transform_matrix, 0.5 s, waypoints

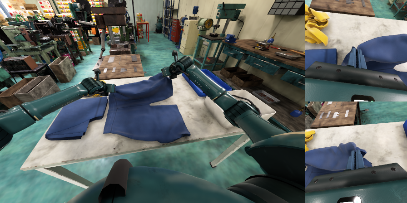R 684 -257 193, 78 12 -62, 15 -99 0, 3. L 701 89 129, 74 -27 -62, -34 -94 0, 4. Base. Head -15 42. Camera 110 -22 510, 72 -19 -67, -26 -97 0
right matrix: 0.609 0.149 0.779 0.684 0.095 -0.989 0.115 -0.257 0.787 0.004 -0.616 0.193; gripper: 0.003
left matrix: 0.581 -0.340 0.739 0.701 -0.212 -0.940 -0.266 0.089 0.785 -0.002 -0.619 0.129; gripper: 0.004
base: 0.000 0.000 0.000
head: -0.262 0.734

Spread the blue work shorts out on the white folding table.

right matrix: 0.577 0.217 0.788 0.620 0.133 -0.976 0.172 -0.252 0.806 0.006 -0.592 0.192
left matrix: 0.540 -0.408 0.736 0.659 -0.246 -0.913 -0.325 0.094 0.805 -0.005 -0.593 0.129; gripper: 0.000
